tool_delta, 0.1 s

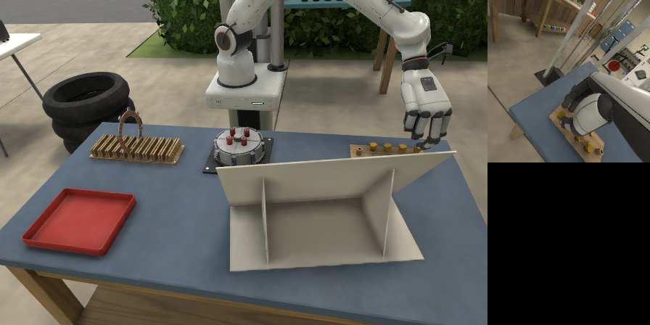R 469 578 765, 0 100 0, 15 0 -99, 21, tips 21 46 176, 33 88 178, 9 87 178, -14 57 93, -30 55 84. Base. Camera 636, -4 64 77, 100 7 0

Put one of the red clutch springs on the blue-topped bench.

R497500498500500500501t500500500i500500500m500500500r500500500l500500500 B500500500
